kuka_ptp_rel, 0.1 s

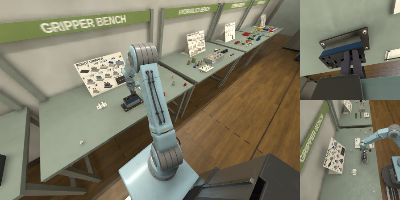R joints 18 36 6 99 -18 52 -19, 571 -129 97, 1 0 -100, -9 -100 -1, 6. Torso joints 457. Base. Camera 3 135 664, 54 -42 -73, -62 -78 0

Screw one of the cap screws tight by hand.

PTP_REL {A1 -1.87, A2 0.16, A3 -2.65, A4 -0.35, A5 1.95, A6 0.49, A7 7.76}
GRIP(0.2)
